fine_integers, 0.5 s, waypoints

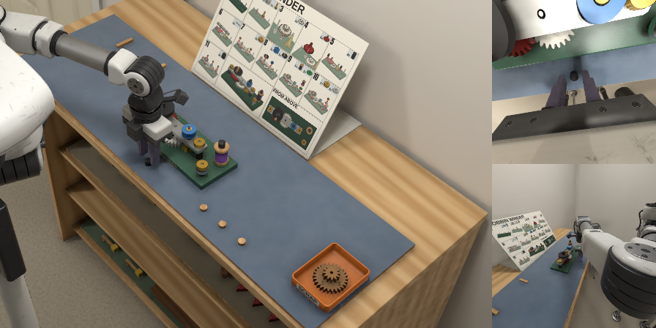R 553 -9 38, 0 0 -100, 0 -100 0, 29. Base. Camera -184 -929 1235, 53 45 -72, 69 -72 5
55341,-887,3838,31400,-18,-30,2891,0,0,0

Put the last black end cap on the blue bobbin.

55282,-889,2333,31397,-11,-12,2892,4,1,0
